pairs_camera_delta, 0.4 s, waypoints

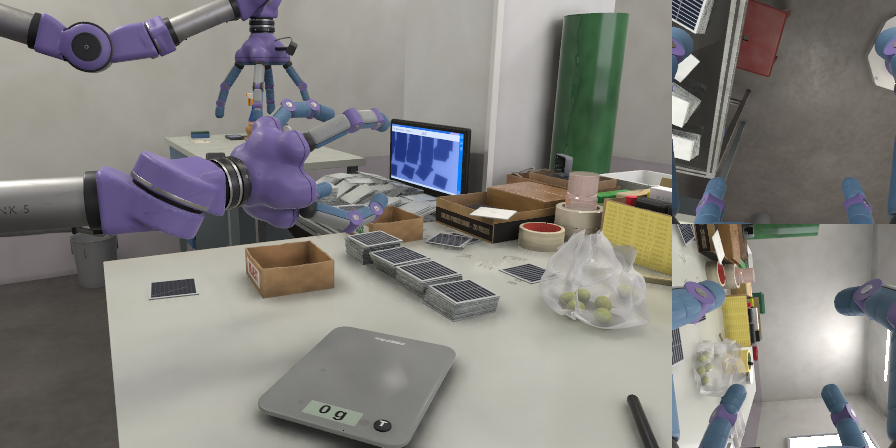R 18 -91 777, 73 -22 64, 48 -50 -72, 133, tips 0 -80 179, 72 0 179, 0 72 179, -72 0 179. L -172 -273 1382, 0 97 26, -2 26 -96, 195, tips 0 110 179, 110 0 179, 0 -110 179, -110 0 179. Camera 361, 0 -96 -26

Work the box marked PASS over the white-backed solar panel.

R: position x=+30 y=+3 z=+63 rotation rx=+23.3 ry=+10.4 rz=+13.0 grip=-33 thumb thumb_x=+0 thumb_y=+17 thumb_z=+0 index index_x=-19 index_y=+0 index_z=+0 middle middle_x=+0 middle_y=-19 middle_z=+0 ring ring_x=+19 ring_y=+0 ring_z=+0 | L: position x=-16 y=-16 z=+66 rotation rx=+0.1 ry=-0.1 rz=-0.1
